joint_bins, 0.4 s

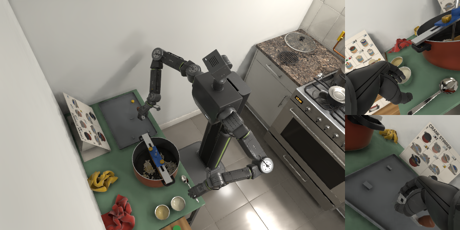R joints 73 75 -118 124 11 -46 89, 401 -294 68, 0 0 -100, 100 1 0, 18, tips 13 24 104, 19 55 105, 6 55 105, -8 35 48, -18 34 43. L joints -35 50 23 124 57 -55 16, 371 356 123, 0 -24 -97, -100 0 0, 35, tips 13 -15 105, 18 -63 105, 3 -63 105, -10 -64 102, -24 -66 92. Torso joints 820. Base. Camera 820 720 1620, -33 -49 -81, -88 48 6

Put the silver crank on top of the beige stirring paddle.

159 113 146 162 177 78 117 12 128 128 128 128 128 128 128 128 128 127 129 127 128 129 128 128 128 128 128 128 128 128 113 128 128 128 128 128 128 128 128 128 128 128 128 128 128 128 128 128 128 128
